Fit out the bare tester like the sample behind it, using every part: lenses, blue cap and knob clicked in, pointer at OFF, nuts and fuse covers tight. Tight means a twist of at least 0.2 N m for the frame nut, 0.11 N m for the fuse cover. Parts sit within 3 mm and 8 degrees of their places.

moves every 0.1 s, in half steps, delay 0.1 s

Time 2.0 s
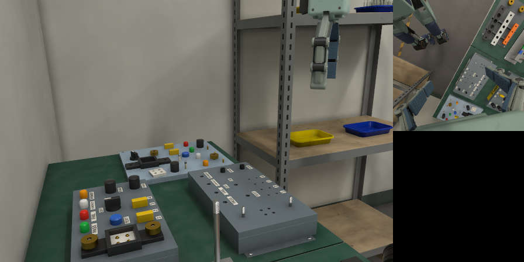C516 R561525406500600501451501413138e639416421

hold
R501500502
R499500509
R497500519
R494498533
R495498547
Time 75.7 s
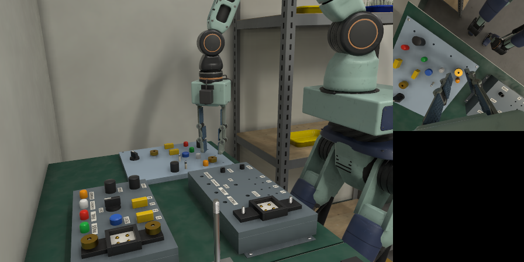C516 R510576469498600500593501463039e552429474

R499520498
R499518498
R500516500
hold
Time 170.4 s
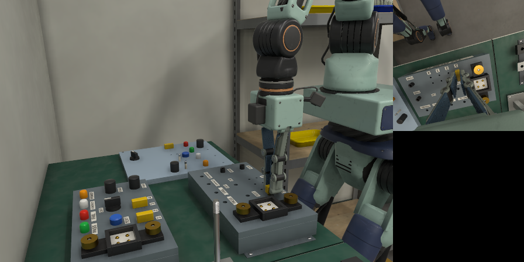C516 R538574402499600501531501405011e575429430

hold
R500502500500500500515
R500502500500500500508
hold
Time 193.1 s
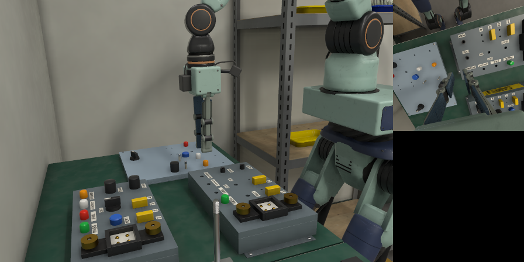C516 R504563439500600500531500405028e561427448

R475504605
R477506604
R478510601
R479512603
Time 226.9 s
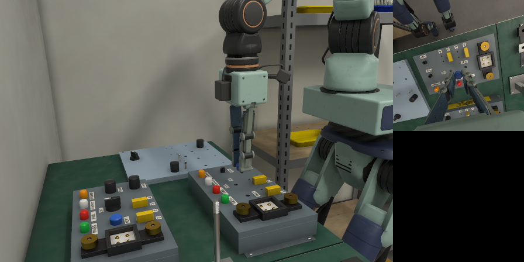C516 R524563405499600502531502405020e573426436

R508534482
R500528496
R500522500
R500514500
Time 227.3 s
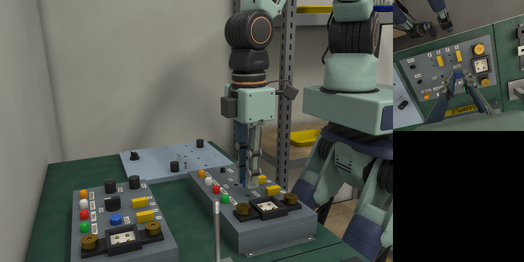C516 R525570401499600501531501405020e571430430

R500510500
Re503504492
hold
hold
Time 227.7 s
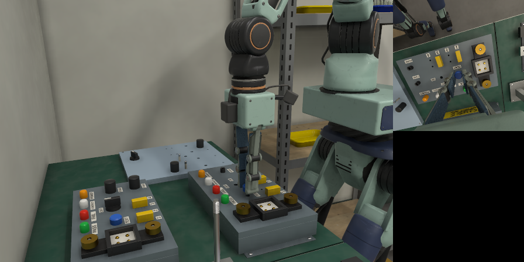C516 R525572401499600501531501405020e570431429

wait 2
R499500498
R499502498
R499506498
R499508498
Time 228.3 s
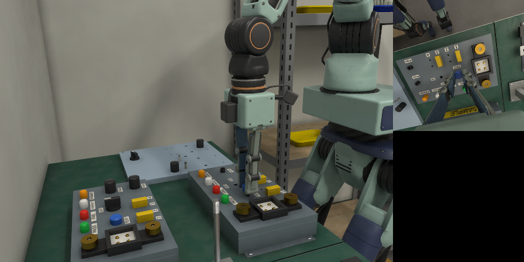C516 R525572401499600501531501405020e570432428

R500506500
R500506500
hold
R500502500
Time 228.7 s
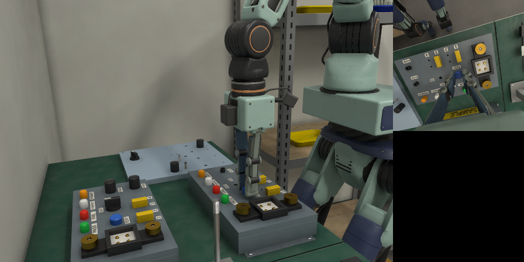C516 R525573401499600501531501405020e569432428

hold
hold
R500504500
R500506500
R502508499
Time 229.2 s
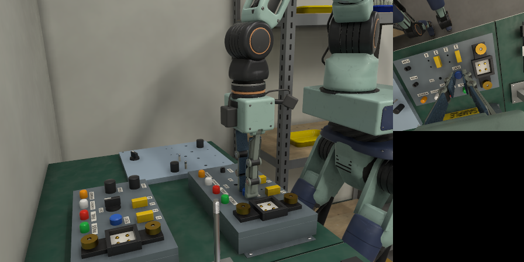C516 R525574401499600501531501405020e569433428

R503508501
R502510499
R500512500
hold
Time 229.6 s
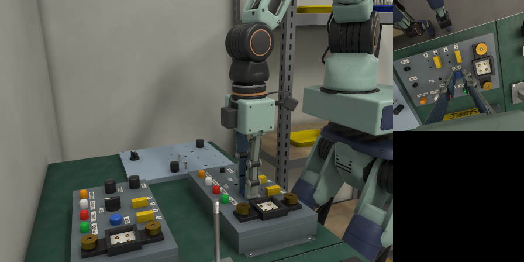C516 R525575401499600501531501405020e569433427

hold
R500504500
R500500500
R500498500
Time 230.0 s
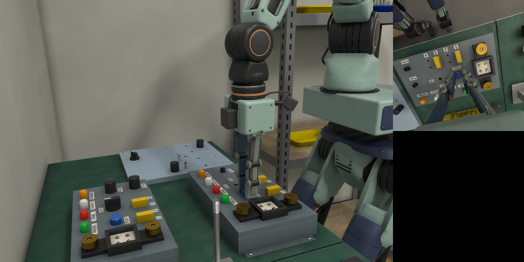C516 R525575401499600501531501405020e569433427

hold
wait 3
R500498500500500500514
R500498500500500500508
hold
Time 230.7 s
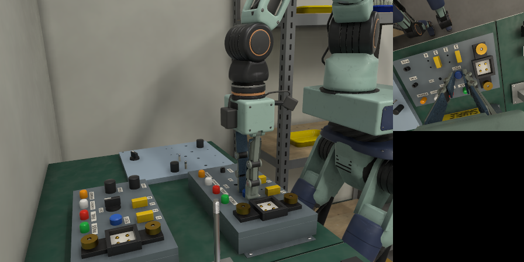C516 R525575401499600501531501405028e569433427

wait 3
R500492500
R500480500
R498470501500502500500
R491464506500506500491
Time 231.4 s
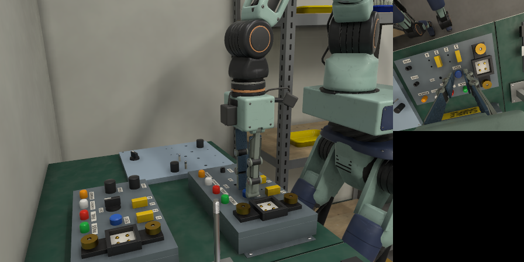C516 R525572401499600501531501405029e570432428

R477466522500514500500
R459474542500520500500
R443482562500524500500
R434486576500526500500
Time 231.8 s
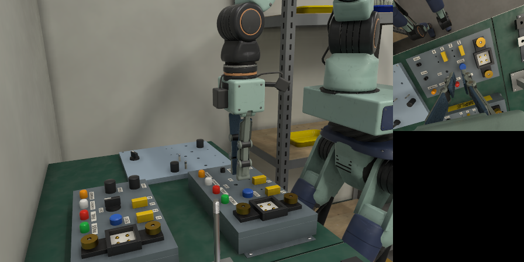C516 R520565406499600501522501403020e571429433

R427490581500530500500
R425492580500532500500
R427496575500534500500
R423494572500536500500
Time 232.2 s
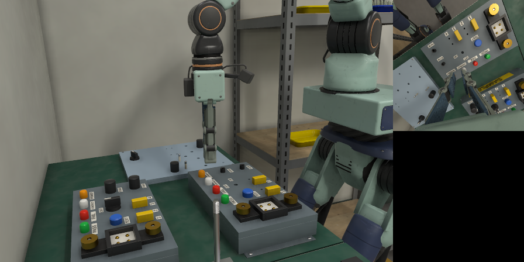C516 R505563423500600500500500400020e563430438

R428498572502536499500
R430502573503536501500
R428506579501538502500
R425506582501538502500
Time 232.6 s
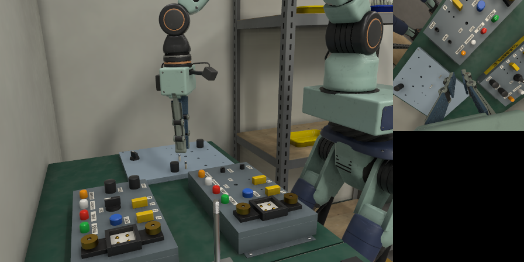C516 R489562439501600501473501404020e554434441

R423508583501536502500e446540515
R423510581501536502500e444544516
R423516581501534502500e441550524
R423522583501532502500e442554532
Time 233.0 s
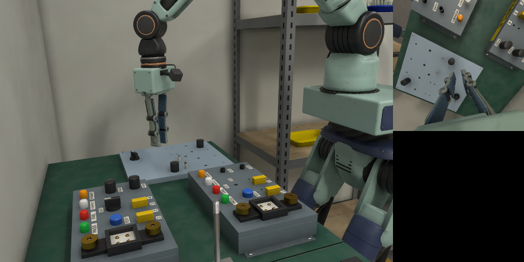C516 R472564457501600501447501415020e542443445

R429526580499530503500e441558537
R432530577499526503500
R445536561501522502500
R459542542501520502500
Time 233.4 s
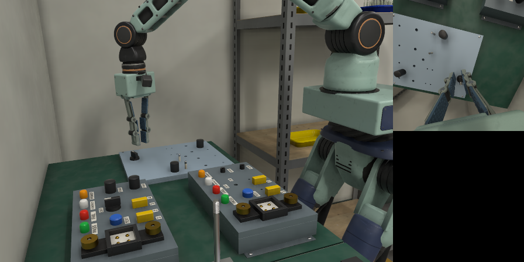C516 R456569474501600501430501429020e529456453

R479540522501514502500
R494534507
R499526498
R499522498
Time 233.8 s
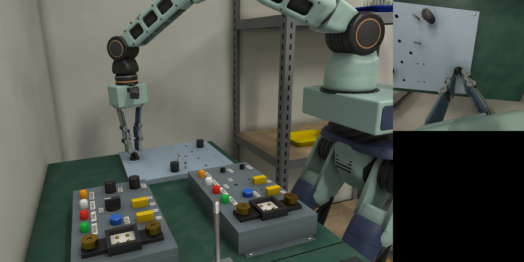C516 R450578480501600501423501437020e523465457

R501514497
R501506497
hold
R500500500
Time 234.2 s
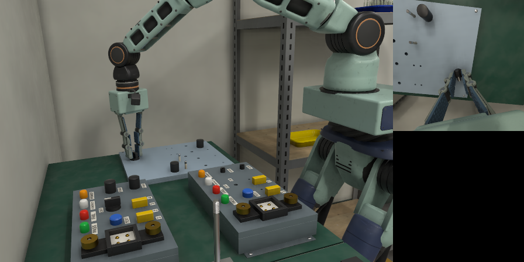C516 R450581480501600501423501437020e522466457

hold
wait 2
R502500499500504500500
R502500499500506500480
hold
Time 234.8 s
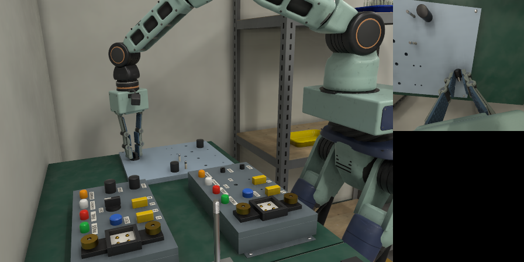C516 R451581480501600501422501437020e523466457

hold
hold
hold
hold
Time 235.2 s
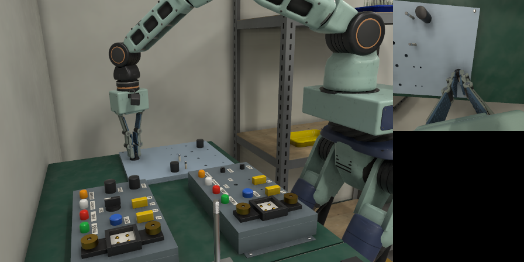C516 R451581480501600501421501439008e523466456

hold
hold
R500490500
R502480499
R508464493500494500500
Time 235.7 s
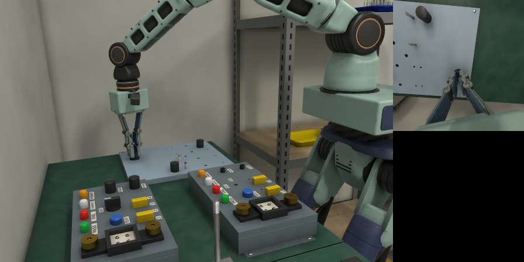C516 R451581480501600501421501439008e523466456

R516454485500490500500
R532452468500484500500
R550458452499480498500
R562464440501476497500
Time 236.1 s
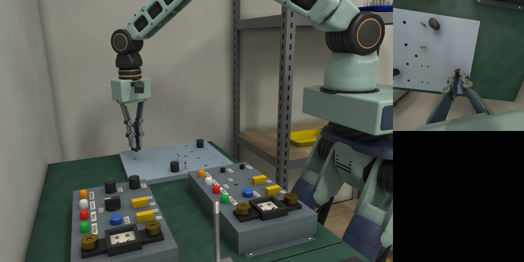C516 R454572476500600501426500433008e528457454

R568470438501474497500
R571478437499472498500
R571486435499470498500
R570488433499466498500
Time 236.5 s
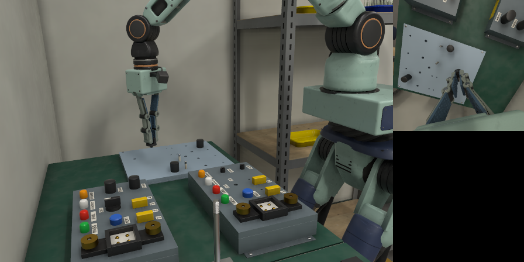C516 R469565463500600501440501420008e539444448

R566488433499466498500e550464475
R566488433499466498500e551468477
R569490431502464499500
R571494435502464499500
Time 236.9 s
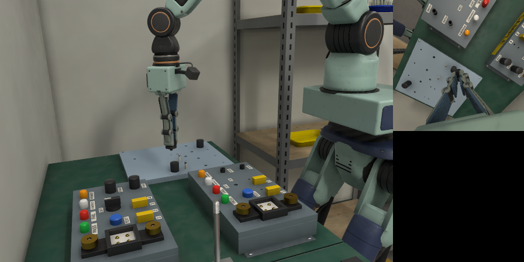C516 R484563448499600501463500407008e551436443

R571498435499466498500
R569502436499466498500
R570504437499466498500
R571508435499466498500
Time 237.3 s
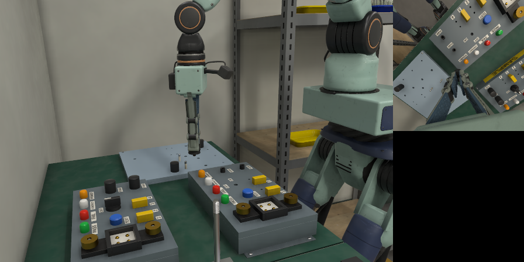C516 R500562434499600501488501401008e561430441

R570510433500468500500
R562516440500472500500
R553520450499474498500
R538522465499476498500
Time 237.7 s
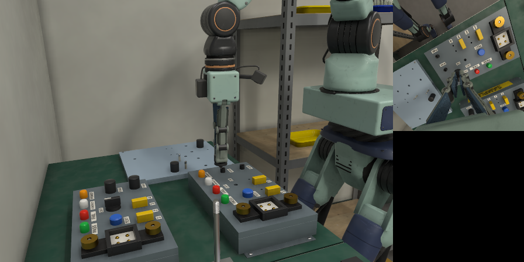C516 R515564420499600501513501401008e569427438

R523520478499478498500
R513518488499482498500
R507516495500488500500
R502512499498494501500
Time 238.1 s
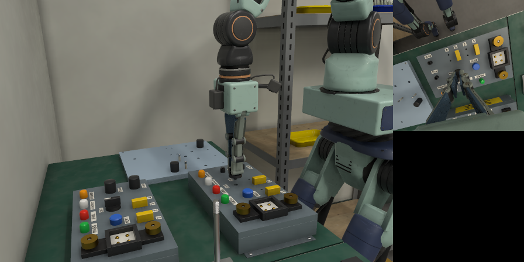C516 R521569414500600501529501404008e568428436

R501508502
hold
hold
R499500498
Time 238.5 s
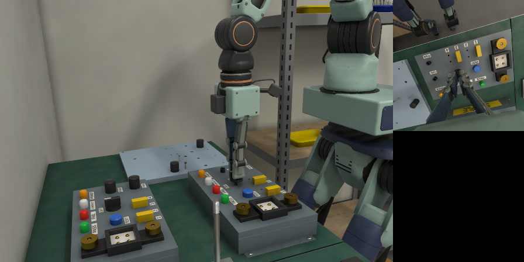C516 R521571414499600500531500405008e567429436

hold
R500500500
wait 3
R498502501
R498506501
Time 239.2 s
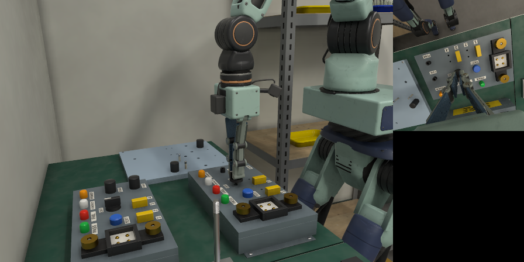C516 R521571414499600500531500405008e567429436

R498508501
R500506500
R500504500
R500504500
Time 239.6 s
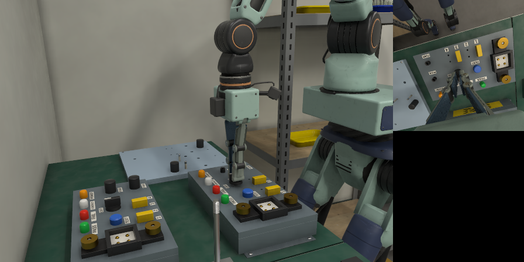C516 R521572414500600500531500405008e566430435

hold
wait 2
R500502500
R500504500
R500506500
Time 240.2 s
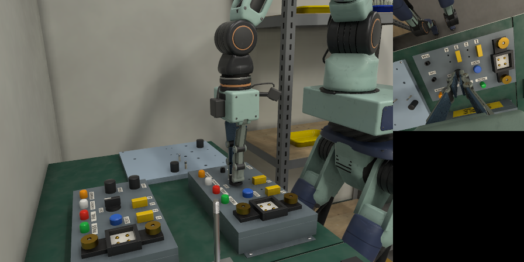C516 R521573414499600500531500405008e566430435

R500506500
R500506500
hold
R500506500
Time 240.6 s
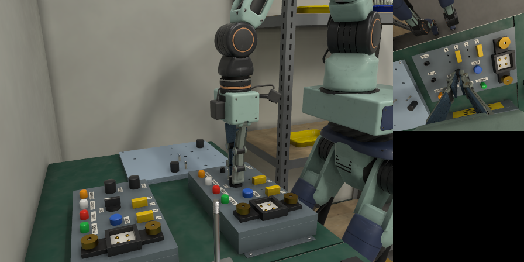C516 R521574414499600501531501405008e565431434

R500504500
R500502500
R500498500
hold
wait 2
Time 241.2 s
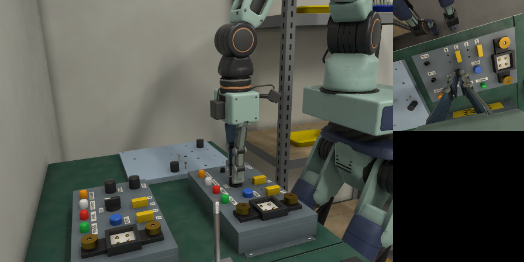C516 R521574414499600500531501405008e565431434

hold
hold
R500498500500500500515
R500498500500500500508
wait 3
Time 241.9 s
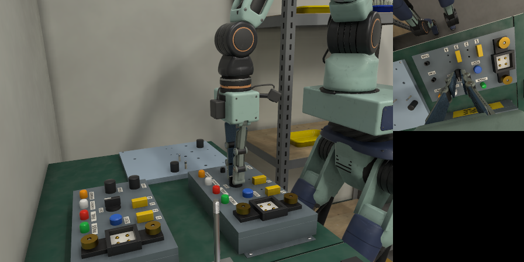C516 R521573414499600501531501405016e566430435

hold
R500492500
R501482502
R499468503
R496460506
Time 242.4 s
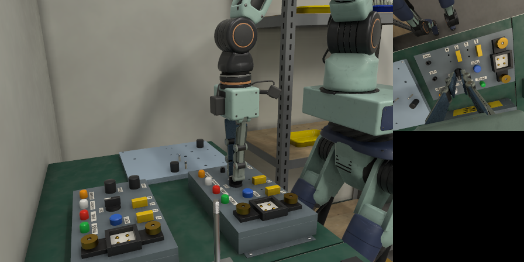C516 R521571415499600500531501405016e567429435

R486462523
R473472545
R459480564
R452486578
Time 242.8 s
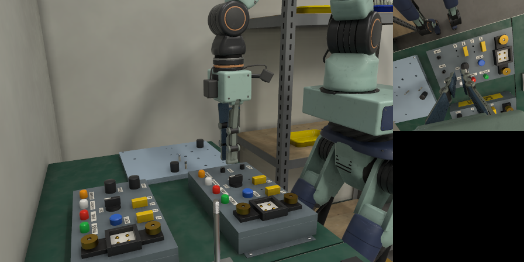C516 R516563422499600500531501405016e569426441

R446492586
R446498591
R447502593
R442506592e461514522
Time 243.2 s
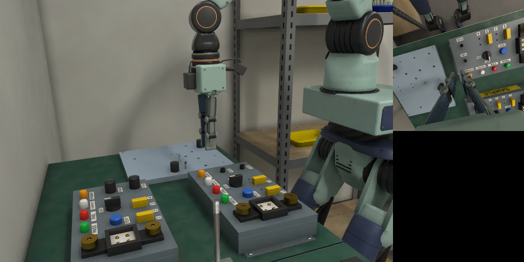C516 R505562441500600500531500405016e563426448

R445514587
R446520584
R446528584
R449534581
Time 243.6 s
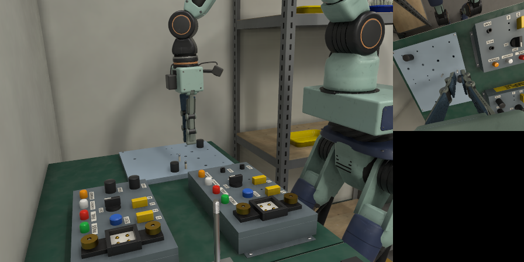C516 R493565460500600500531500405016e553430454

R457542565
R467546546
R483542522
R496534506
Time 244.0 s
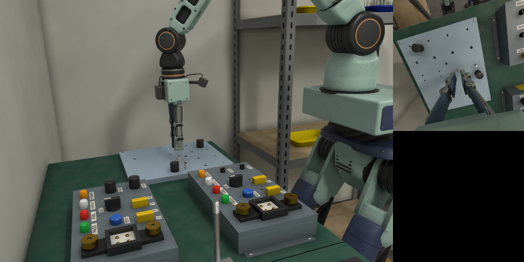C516 R485574472500600500531500405016e542438460

R502526499
R502520499
R502512499
R502506499
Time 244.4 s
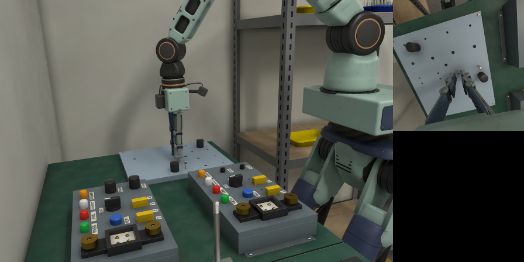C516 R485580473500600500531501405016e538441461

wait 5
R499500498
hold
R501500497
R502500499500500500484
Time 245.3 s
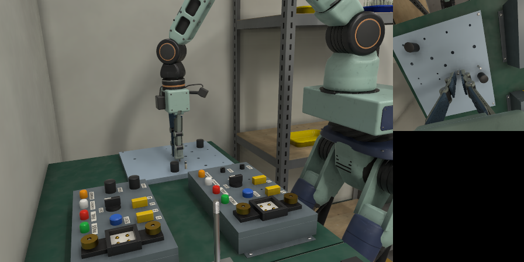C516 R485580472499600500531501405016e538442461

R500500500
hold
hold
hold
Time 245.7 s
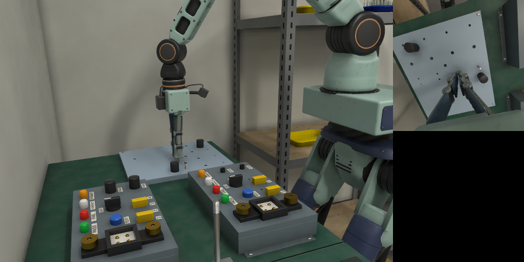C516 R485580472499600500531501405006e538442461

hold
hold
hold
R500490500
R502478499
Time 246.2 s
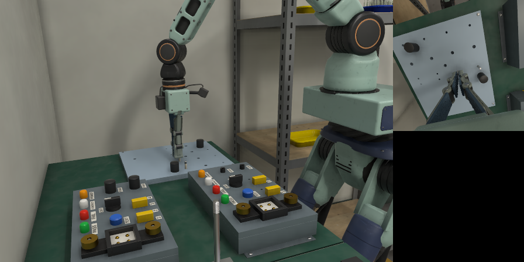C516 R485580472499600500531501405005e538442461

R506460493
R511446485
R527442461
R545448436
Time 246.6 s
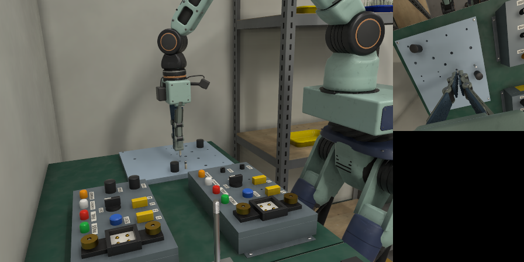C516 R486572471499600500531501405005e543437460

R558458418
R564470412
R566480407
R562488413
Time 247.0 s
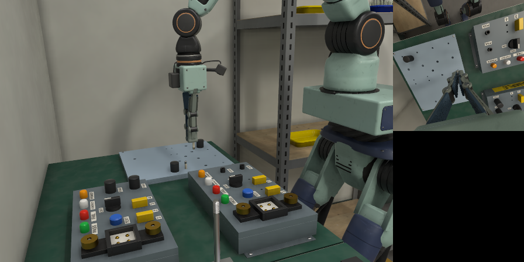C516 R498563454499600501531501405005e557428454

R554498420
R546506432
R534512452
R524516469e506504478
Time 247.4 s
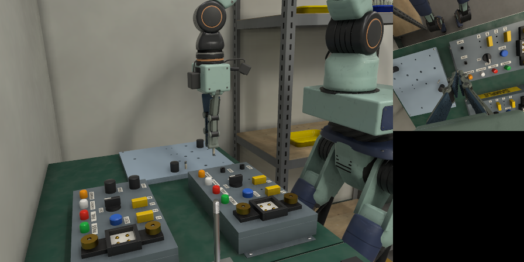C516 R510562437499600501531501405005e565425448

R514518481e499506481
R507518491e494508490
R503514497e491506495
R500508500e493504499
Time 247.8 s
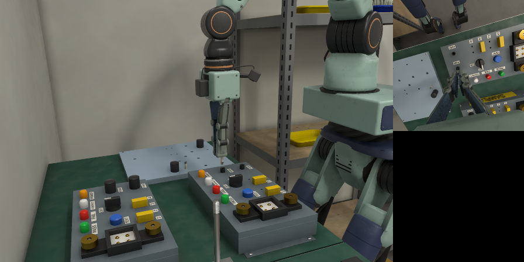C516 R513565432499600501531501405005e566426444

hold
hold
R500500500
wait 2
R500502500
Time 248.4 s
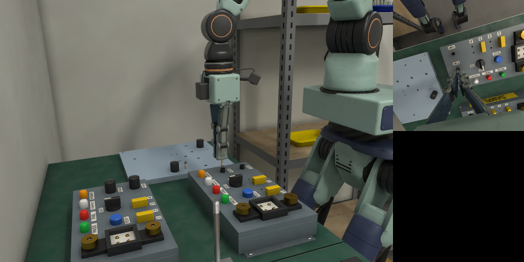C516 R513567432499600500531501405005e565426444

R502504499
R502506499
R501506502
R501506502
